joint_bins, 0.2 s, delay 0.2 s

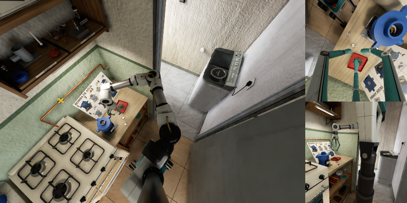R joints 88 45 -99 94 -93 79 -142, 519 -162 988, 1 1 -100, 98 20 1, 37, tips 0 -24 200, 21 12 199, -22 13 199. Torso joints 476. Base. Camera 18 -58 1982, 28 -36 -89, -78 -62 0

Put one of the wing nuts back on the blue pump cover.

119 127 126 123 122 119 126 46 128 122 129 135 132 130 121 132 131 128 128 128 128
